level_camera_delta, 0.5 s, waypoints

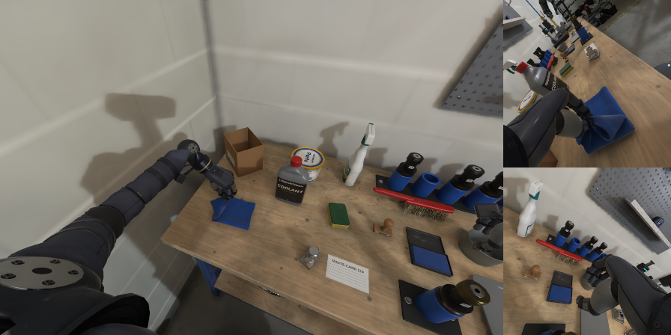R 524 432 217, 11 99 13, 64 -17 75, 35, tips 15 22 124, 21 72 125, 4 72 125, -13 73 122, -27 74 109. L -101 607 463, 5 100 -2, -96 6 28, 0, tips 11 -41 124, 18 -55 126, 3 -57 126, -13 -49 122, -27 -51 109. Camera 694, 0 70 72, 100 0 0

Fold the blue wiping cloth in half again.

R499501500t500500500i501500501m500500500r500499500l500500500 L554540482500499499500t508472486i502518493m501510496r500500500l500500500
